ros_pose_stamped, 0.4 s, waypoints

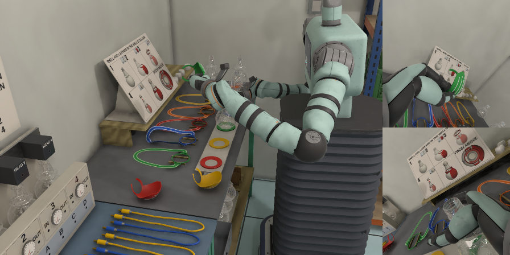R 419 -49 933, 42 89 -20, 90 -44 -8, 65, tips 13 0 104, 20 78 105, 5 77 105. L 453 196 1149, -10 -99 -13, -100 10 -1, 0, tips 12 -32 104, 18 -40 105, 6 -41 104. Base. Camera 270 1400 1596, 17 -87 -47, -98 -17 -5
right_pose: {position: {x: 0.4189, y: -0.0488, z: 0.9333}, orientation: {x: -0.670, y: -0.389, z: -0.520, w: 0.360}}
right_gripper: {position: 0.0645}
right_thumb: {thumb_x: 0.0128, thumb_y: 0.0005, thumb_z: 0.1043}
right_index: {index_x: 0.0204, index_y: 0.0777, index_z: 0.1051}
right_middle: {middle_x: 0.0050, middle_y: 0.0775, middle_z: 0.1048}
left_pose: {position: {x: 0.4530, y: 0.1965, z: 1.1494}, orientation: {x: 0.503, y: -0.560, z: 0.445, w: 0.485}}
left_gripper: {position: 0.0000}
left_thumb: {thumb_x: 0.0117, thumb_y: -0.0322, thumb_z: 0.1038}
left_index: {index_x: 0.0183, index_y: -0.0404, index_z: 0.1050}
left_middle: {middle_x: 0.0057, middle_y: -0.0408, middle_z: 0.1043}
base: {forward: 0.0000, left: 0.0000, turn_left: 0.000}

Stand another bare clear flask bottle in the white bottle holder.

right_pose: {position: {x: 0.4191, y: -0.0516, z: 0.9228}, orientation: {x: -0.651, y: -0.404, z: -0.544, w: 0.342}}
right_gripper: {position: 0.0647}
right_thumb: {thumb_x: 0.0131, thumb_y: 0.0003, thumb_z: 0.1042}
right_index: {index_x: 0.0203, index_y: 0.0781, index_z: 0.1053}
right_middle: {middle_x: 0.0050, middle_y: 0.0776, middle_z: 0.1047}
left_pose: {position: {x: 0.4521, y: 0.1956, z: 1.1497}, orientation: {x: 0.503, y: -0.559, z: 0.447, w: 0.485}}
left_thumb: {thumb_x: 0.0146, thumb_y: -0.0535, thumb_z: 0.0945}
left_index: {index_x: 0.0163, index_y: -0.0294, index_z: 0.1000}
left_middle: {middle_x: 0.0040, middle_y: -0.0301, middle_z: 0.0975}
base: {forward: 0.0000, left: -0.0001, turn_left: 0.001}
